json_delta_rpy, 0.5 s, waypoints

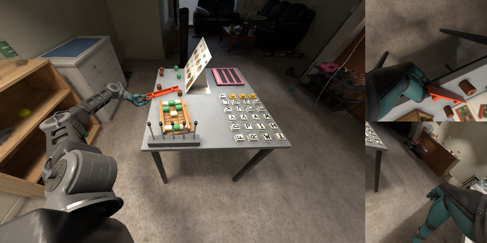R 433 -365 162, 0 0 -100, 100 0 0, 96, tips 15 -12 123, 21 106 124, 4 106 125, -13 107 122. L 292 812 8, 98 -19 0, 0 0 100, 0, tips 15 -39 124, 25 -53 125, 6 -54 124, -10 -40 61. Base. Head 63 49. Camera 195 70 556, 30 59 -75, 89 -45 0

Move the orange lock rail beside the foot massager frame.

{"right": {"position": {"x": 0.6, "y": -0.1, "z": -0.9}}, "left": {"position": {"x": 0.0, "y": 0.0, "z": 50.0}, "rotation": {"roll": 0.2, "pitch": -0.1, "yaw": -0.1}, "thumb": {"thumb_x": 4.8, "thumb_y": -35.3, "thumb_z": -19.9}, "index": {"index_x": -6.3, "index_y": 18.9, "index_z": -9.6}, "middle": {"middle_x": -1.8, "middle_y": 16.2, "middle_z": -9.4}, "ring": {"ring_x": 0.0, "ring_y": -1.0, "ring_z": -3.6}}, "head": {"pan": -0.1, "tilt": 0.0}}
